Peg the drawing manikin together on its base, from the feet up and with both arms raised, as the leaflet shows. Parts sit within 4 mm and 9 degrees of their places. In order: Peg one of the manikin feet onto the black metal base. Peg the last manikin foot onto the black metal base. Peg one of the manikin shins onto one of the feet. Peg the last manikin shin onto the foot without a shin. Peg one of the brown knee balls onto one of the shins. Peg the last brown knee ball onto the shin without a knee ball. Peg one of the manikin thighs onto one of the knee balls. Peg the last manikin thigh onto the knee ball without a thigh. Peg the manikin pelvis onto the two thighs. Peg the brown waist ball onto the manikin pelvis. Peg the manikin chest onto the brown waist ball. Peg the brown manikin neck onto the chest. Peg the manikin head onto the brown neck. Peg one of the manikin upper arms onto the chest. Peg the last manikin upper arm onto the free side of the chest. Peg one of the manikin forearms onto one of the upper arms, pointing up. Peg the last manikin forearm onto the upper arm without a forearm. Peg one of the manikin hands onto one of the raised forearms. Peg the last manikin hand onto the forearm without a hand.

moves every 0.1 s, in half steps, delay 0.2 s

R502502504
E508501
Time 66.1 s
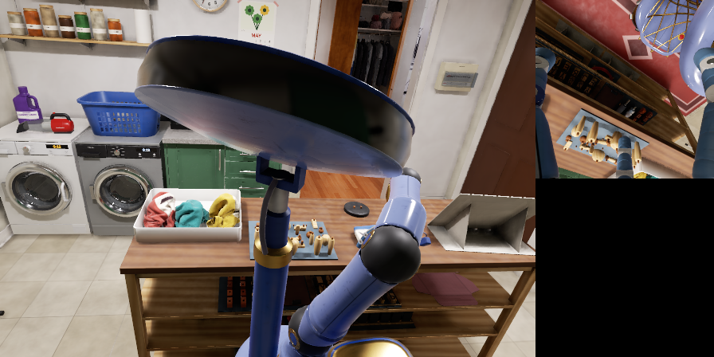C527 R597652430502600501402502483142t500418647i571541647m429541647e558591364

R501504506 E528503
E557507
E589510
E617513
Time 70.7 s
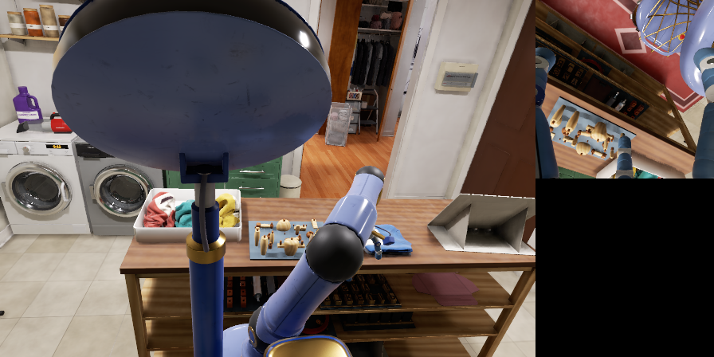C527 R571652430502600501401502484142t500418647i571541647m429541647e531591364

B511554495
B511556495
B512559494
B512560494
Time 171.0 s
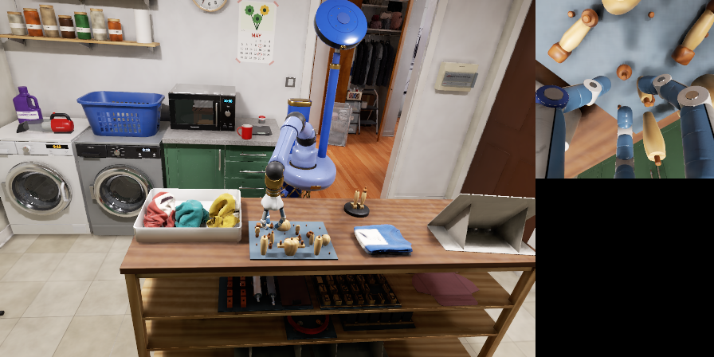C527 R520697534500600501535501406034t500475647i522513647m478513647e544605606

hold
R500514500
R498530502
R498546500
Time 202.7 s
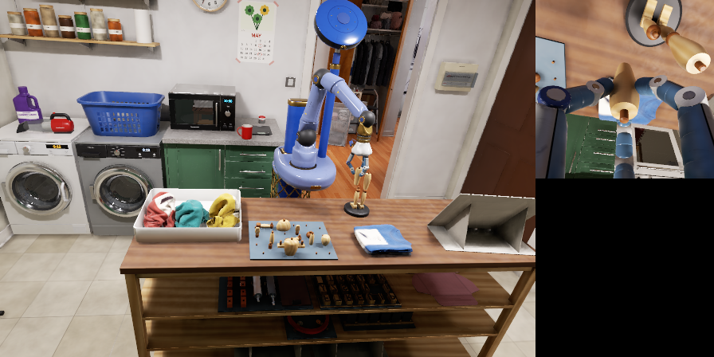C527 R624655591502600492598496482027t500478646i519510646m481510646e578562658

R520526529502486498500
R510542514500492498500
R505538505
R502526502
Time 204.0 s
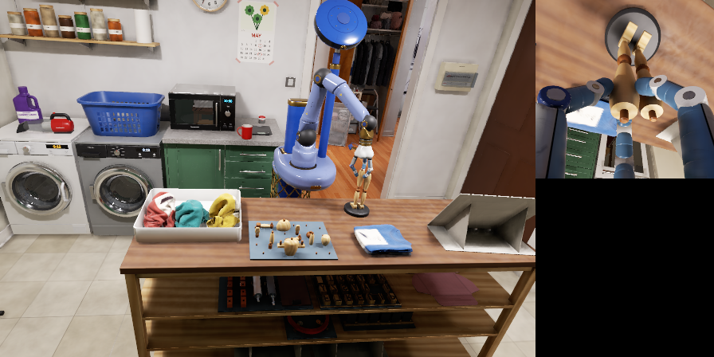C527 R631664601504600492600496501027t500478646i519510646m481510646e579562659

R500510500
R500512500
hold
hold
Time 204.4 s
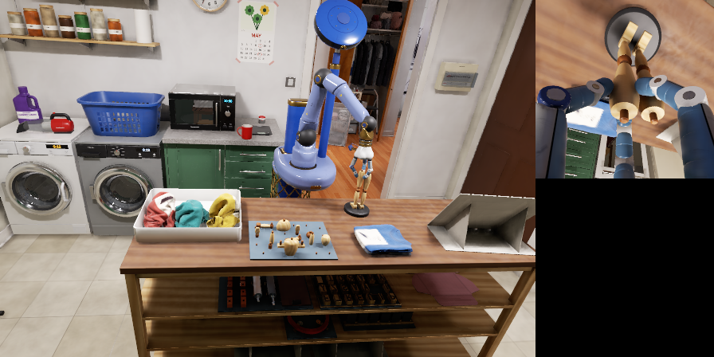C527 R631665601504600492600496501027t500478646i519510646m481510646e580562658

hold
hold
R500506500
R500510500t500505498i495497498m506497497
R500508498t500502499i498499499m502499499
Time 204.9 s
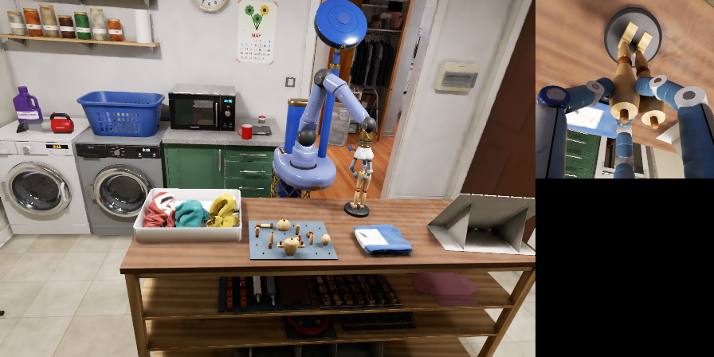C527 R631666601504600492600496501027t500478646i519510646m481510646e580562657

Rt500499500i501500500m499500500
Rt500498500i501501500m499500500
Rt500498500i501501500m498501500
Rt500498500i502501500m498501500
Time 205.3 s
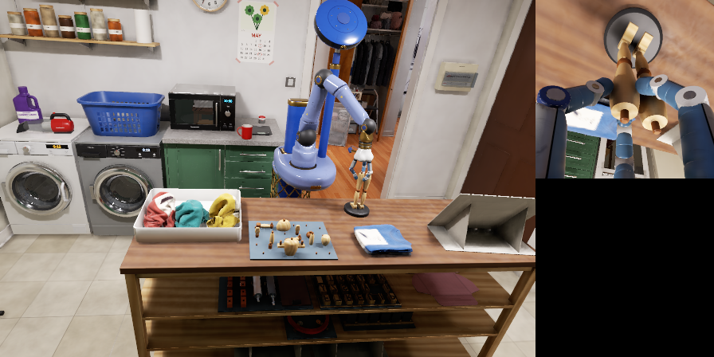C527 R631668601504600492600496501029t500477646i520510646m481510646e580563656

Rt500496500i504503500m495503500
Ri504503500m496503500
Rt500497500
hold
Rm499501500
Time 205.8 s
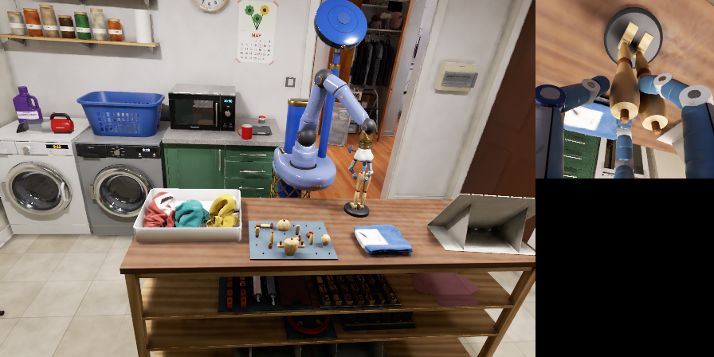C527 R631668601504600492600496501037t500473646i523513646m477513646e580563656

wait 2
R500486502
R500468502
R498448502
R492436501
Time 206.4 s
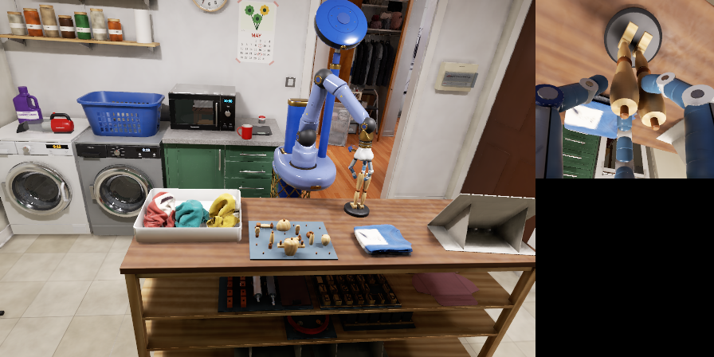C527 R631665601504600492600496501041t500472646i525514646m475514646e580562657

R479440491500502502500
R464456483500506502500t500496500i503502500m497502500
R449484475500506502500t500491500i508505500m492505500
R439510471500506502500t500490500i509506500m491505500
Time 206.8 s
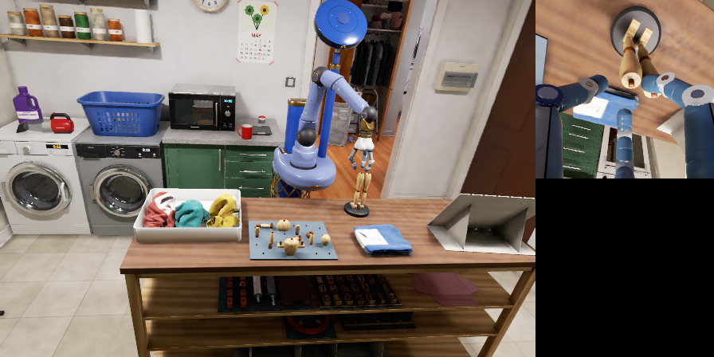C527 R628653600504600492600496499041t500472646i525514646m475514646e578561664

R432528464500508502500
R425538459498508502500
R419538456498508502500
R417536458498510502500
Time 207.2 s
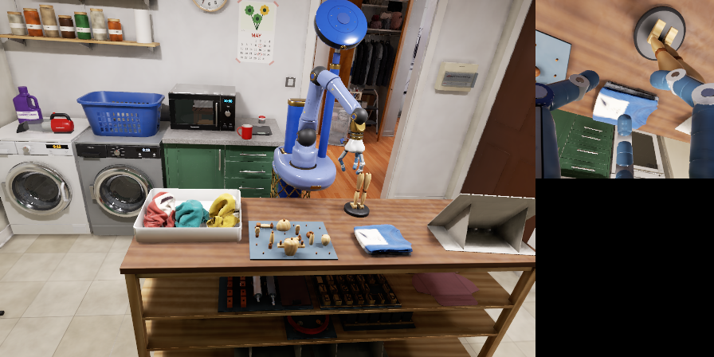C527 R614656593503600491600497494061t500461646i533519646m466519646e576561664

R415536458498510502500
R415536458497508504500
R417536456497508504500
R419536458498510502500
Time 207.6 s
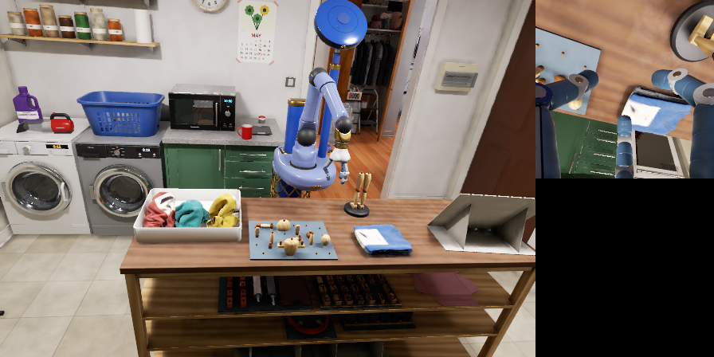C527 R595664584501600490599497487063t500461646i534520646m466520646e574562659

R417538458496510501500
R415538458495510503500
R415538458497508504500
R413538457496508501500
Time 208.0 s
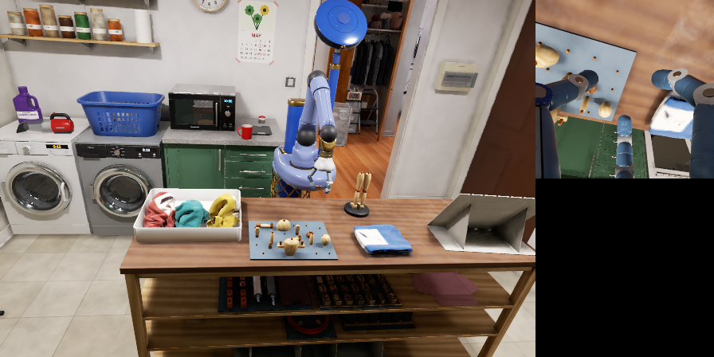C527 R576673574500599489598498480063t500461646i534520646m466520646e570564650

R415538458496510501500
R417538458496510501500
R419538456498510502500
R421538459497508504500
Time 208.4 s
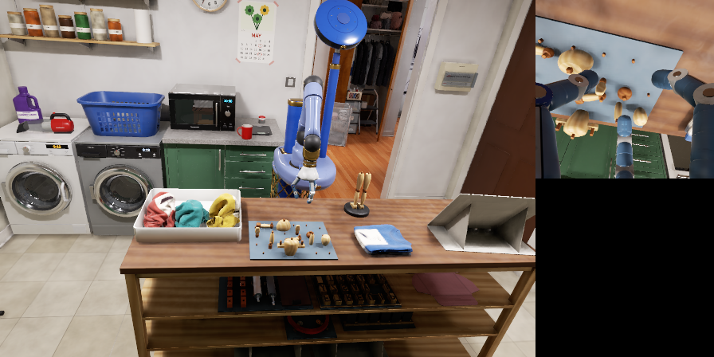C527 R557681565498599487596499474063t500461646i534520646m466520646e565569639

R432532464495506503500
R445526472496506501500
R460530480
R475538488498504502500
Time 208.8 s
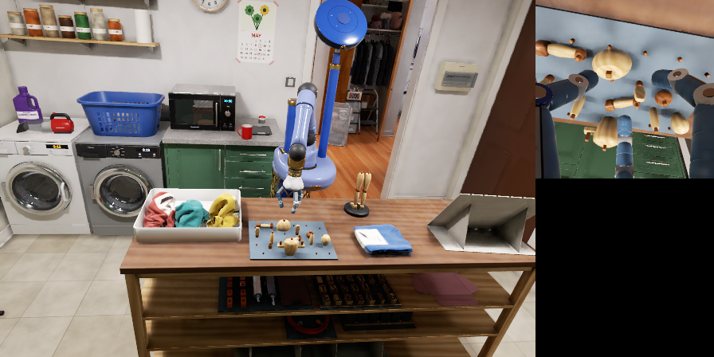C527 R541689557496599486595499468063t500461646i534520646m466520646e557575628

R489534494
R498524500
R500512500
hold
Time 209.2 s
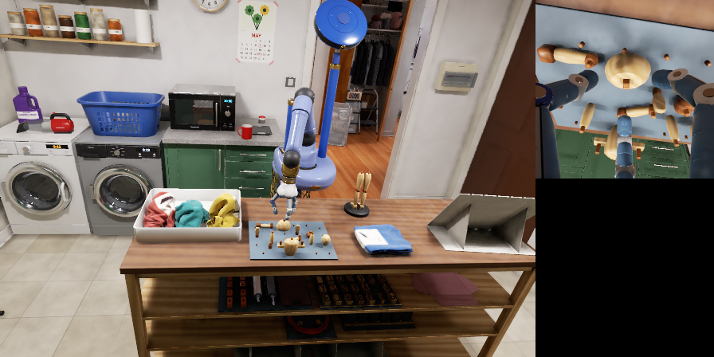C527 R536696554495599485594500466063t500461646i534520646m466520646e554580623

R502500500
hold
hold
hold
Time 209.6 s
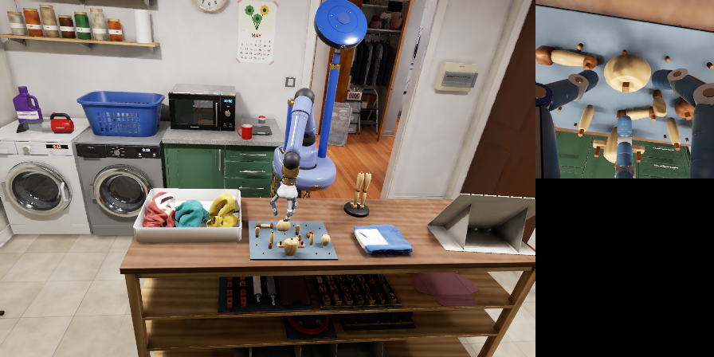C527 R536697554495599485594500466063t500461646i534520646m466520646e554581622

R498512500
R498528500
R498546498
R498554498500498500500
R500544500
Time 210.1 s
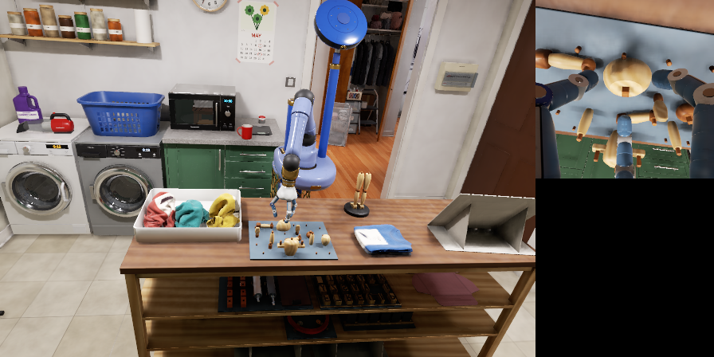C527 R536701554495599485594500466063t500461646i534520646m466520646e553582621

R500526500
R500512500
R500504500
hold
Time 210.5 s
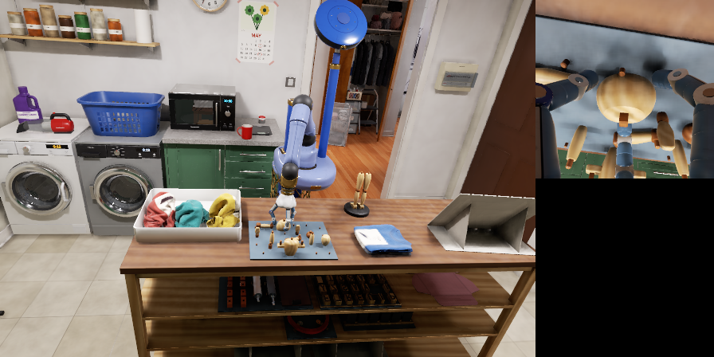C527 R536710554495599485594500467063t500461646i534520646m466520646e552587616

Rt500502500i498499500m502499500
Rt500507500i494496500m507496500
Rt500501500i499499500m502499500
Rt500504500i494496499m507497499
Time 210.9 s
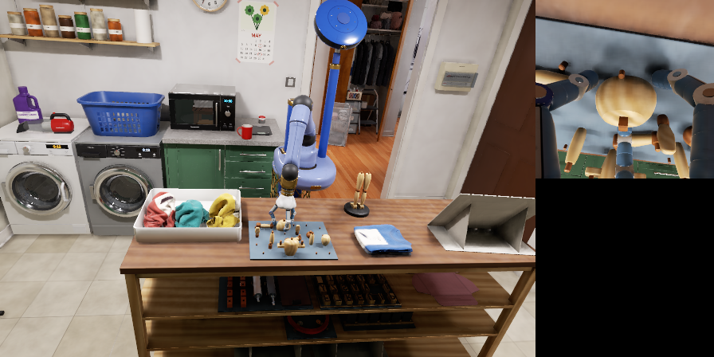C527 R536711554495599485594500467061t500462646i533520646m466519646e552588616

Rt500503500i498498500m503499500
Ri497498500m504498500
Rt500504501i501501501m499500501
Rt500501500i498499500m502499500
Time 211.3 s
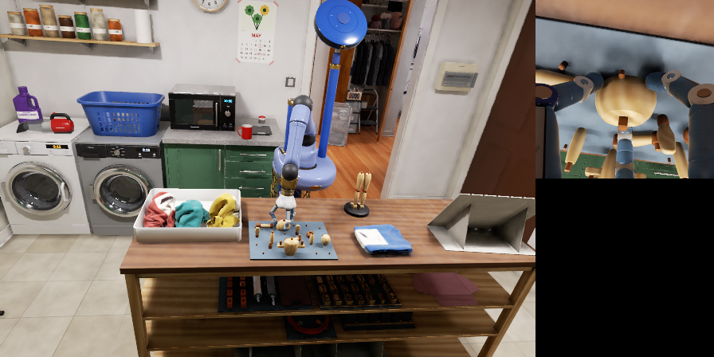C527 R536711554495599485594500467050t500467646i529516646m472517646e552588616

Rt500504499i493496498m507496498
Rt500506498i490494497m511494497
Rt500506498i491495497
R500496500t500507498i490496498m511494497
R502490500t500507498
R502484500i490496497
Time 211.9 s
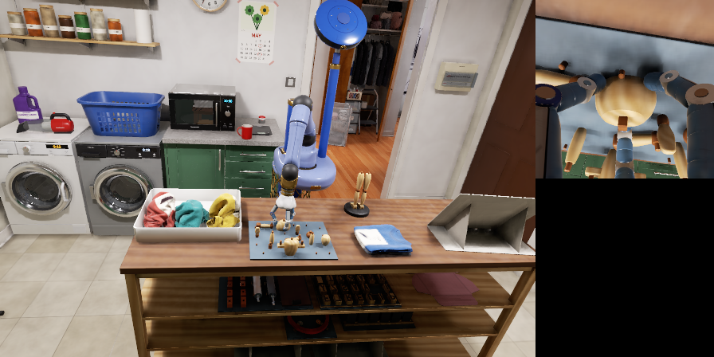C527 R536711554495599485594500467046t500469646i528515646m473516646e552588616

R500480500m510494496
R500470502
R500462502
R500460502
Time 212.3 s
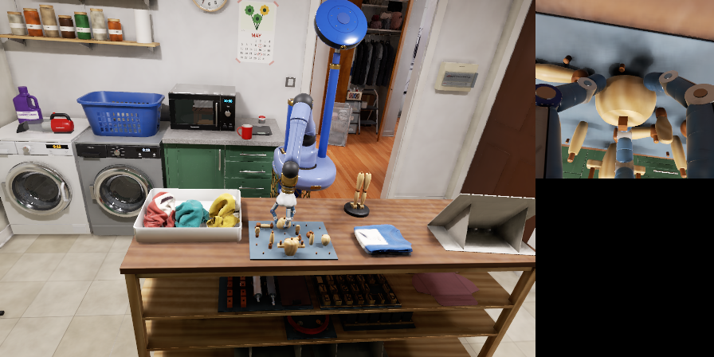C527 R536707554495599485594500467046t500470646i527515646m473515647e552586617

R500468500
R500482498
hold
Ri490497497
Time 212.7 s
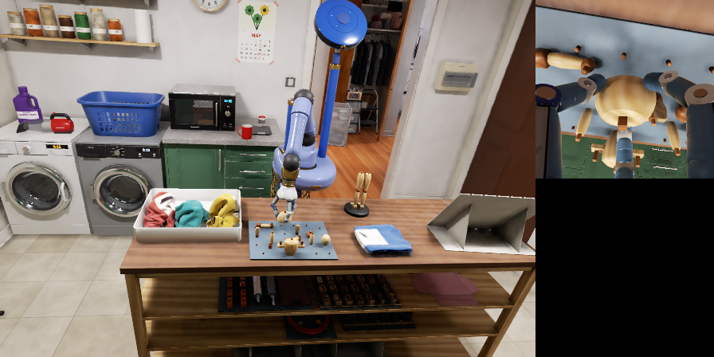C527 R536699554495599485594500467046t500470646i527515646m473515646e553582621

hold
R502498502
R511492506
R525484512500502500500
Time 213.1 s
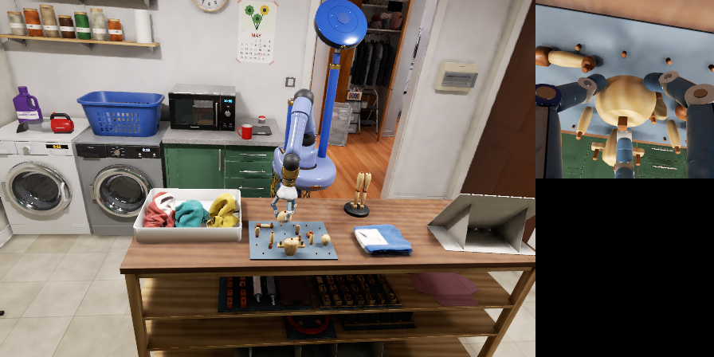C527 R536699554495599485594500467046t500470646i527515646m473515646e553582622

R549472525500504500500
R570462536
R579454541500504500500
R581452540502504498500
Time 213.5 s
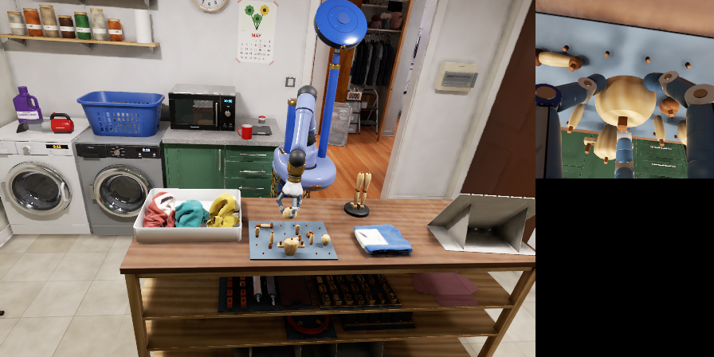C527 R544694558495599485594500465046t500470646i527515646m473515646e557578625

R581452540502504498500
R581452540502504500500
R581452540502504500500
R581454540502504498500
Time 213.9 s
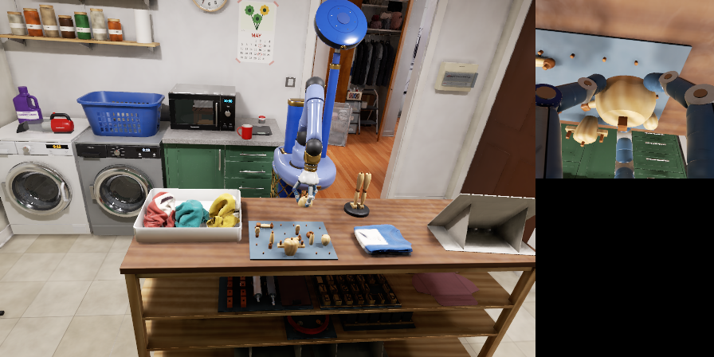C527 R562684567494599485593500462046t500470646i527515646m473515646e567570637

R581454542502504498500
R583452542502504500500
R585452542502504500500
R585452542
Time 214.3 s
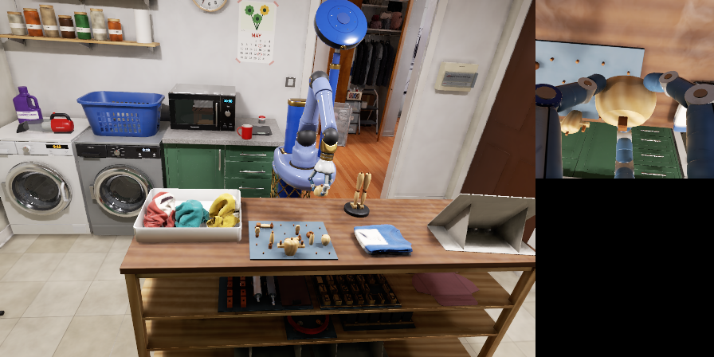C527 R580673576494599485591500459046t500470646i527515646m472515646e573564649

R585454540502504498500
R585454540
R585456542502504500500
R585454542502504500500i490498497m511495496
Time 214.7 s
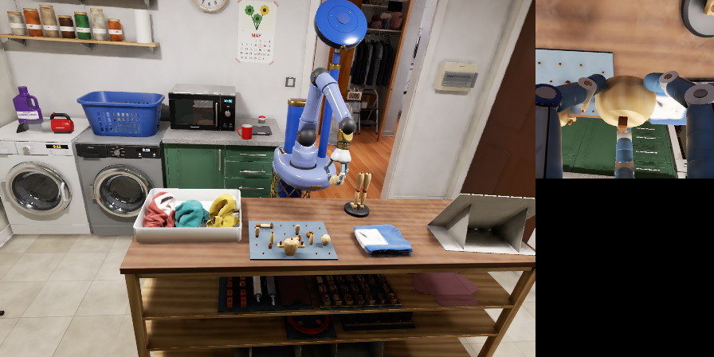C527 R599663585493599486590500457046t500470646i527515646m472515646e576562659

R581454540502504498500
R580452538500504498500
R578454537500504500500
R574460535502504500500
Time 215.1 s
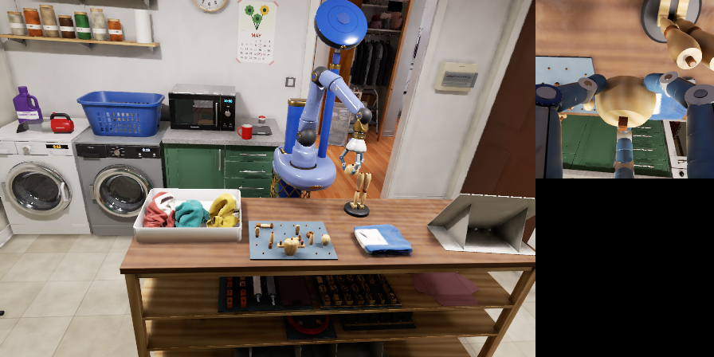C527 R617653594493599486589500454046t500470646i527516646m472515646e577561664

R563472529
R549488523
R532516515500502498500
R517540506
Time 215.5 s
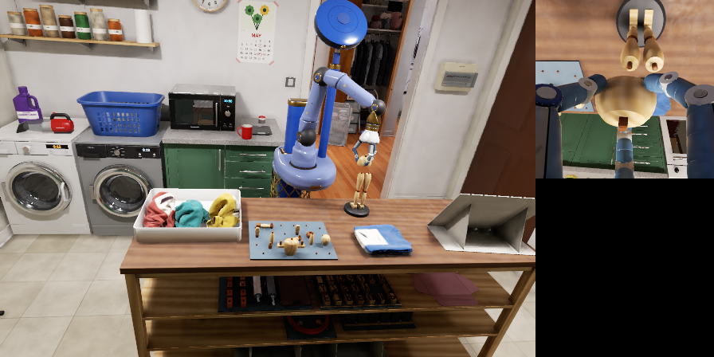C527 R632645601492599487588501452046t500470646i527516646m472515646e580561664

R508540501
R502528500
R500512502
hold
